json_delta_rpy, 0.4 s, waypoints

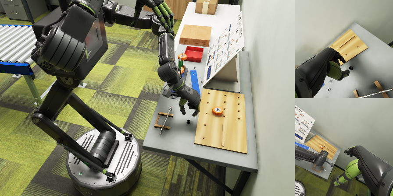R 405 -136 1281, 0 0 -100, 100 0 0, 96, tips 15 -12 123, 21 106 124, 4 106 125, -13 107 122, -28 104 102. L 553 -82 863, 0 0 -100, -100 0 0, 15, tips 15 -26 124, 16 -69 126, 6 -43 74, -9 -40 66, -21 -39 60. Base. Camera 595 -816 1599, -22 71 -67, 96 27 -3

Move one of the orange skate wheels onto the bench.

{"right": {"position": {"x": 0.2, "y": 0.0, "z": -0.1}, "rotation": {"roll": -0.1, "pitch": 0.0, "yaw": 0.0}}, "left": {"position": {"x": 0.2, "y": 0.0, "z": 0.0}, "rotation": {"roll": 0.0, "pitch": 0.1, "yaw": 0.0}, "grip": 0.87, "thumb": {"thumb_x": -0.1, "thumb_y": 35.9, "thumb_z": -0.9}, "index": {"index_x": 7.0, "index_y": -35.0, "index_z": -0.7}, "middle": {"middle_x": -3.1, "middle_y": -53.7, "middle_z": 52.0}, "ring": {"ring_x": 0.0, "ring_y": -0.2, "ring_z": -0.1}, "little": {"little_x": 0.2, "little_y": 0.0, "little_z": 0.1}}}
